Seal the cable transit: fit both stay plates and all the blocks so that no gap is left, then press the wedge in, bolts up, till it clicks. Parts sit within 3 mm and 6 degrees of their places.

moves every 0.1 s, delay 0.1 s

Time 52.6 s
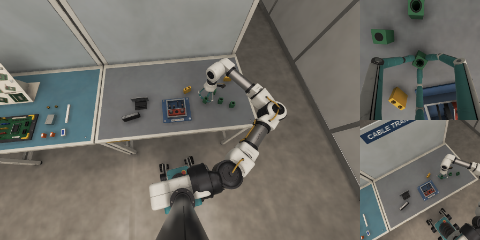C568 R547722383500600500440500420029t500480698i519510699m480510699e611653321

Rm510496498
hold
Ri490497497
R499497499t500503499
R499493498m510497497
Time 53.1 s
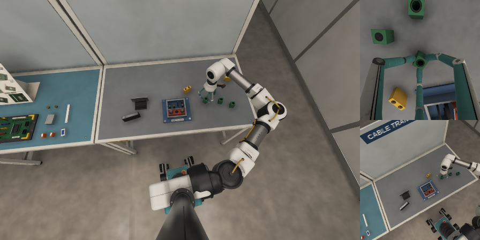C568 R547722383500600500440500420028t500481699i519509699m481509699e611653321

R499488498t500502500i491498498m509498498
R500480498
R500470499
R497459499500497500500t500502499i491498497
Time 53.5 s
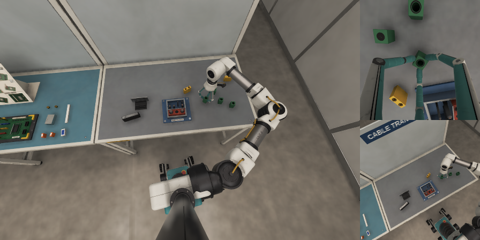C568 R547718383500600500440500420028t500481699i519509700m481510699e611651321

R491449497500492500500
R478449493500487500500
R461456487500483500500e481483515
R446470483500481500500e474486520
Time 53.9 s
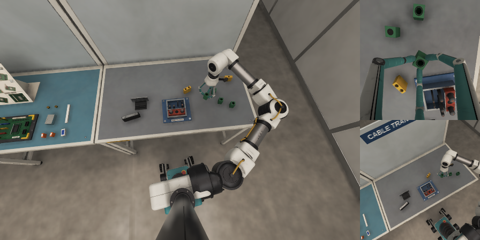C568 R543702382500600500448500415028t500481698i519510699m480510699e607646324

R437483480499480500500
R434492480499479500500i490499498
R433497479500479500500
R432498479500479500500m510498497
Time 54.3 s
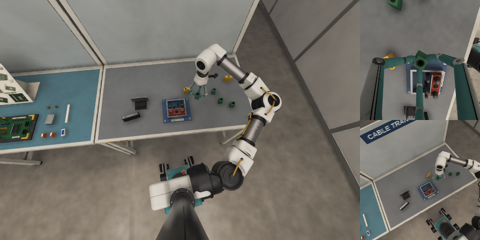C568 R523697376500600500469500405028t500481698i519510699m480510700e595643333

R432499478500480500500t500500501i492498498m509499498
R433499479500480501500
R436499480500481501500
R442500482500482501500t500501499
